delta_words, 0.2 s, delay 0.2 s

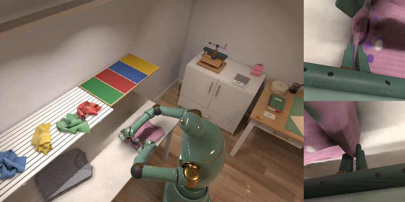R -136 1495 1069, -38 84 39, -64 7 -77, 8. L 11 1494 950, -39 83 40, 64 -7 77, 8. Base. Camera 2302, 5 70 71, 100 -8 0

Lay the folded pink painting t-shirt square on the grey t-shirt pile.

R left 3 up 11 near 1 cw 1 tipleft 1 close 1 L left 4 up 11 near 4 tipnear 1 cw 1 tipleft 1 close 1 B500500500
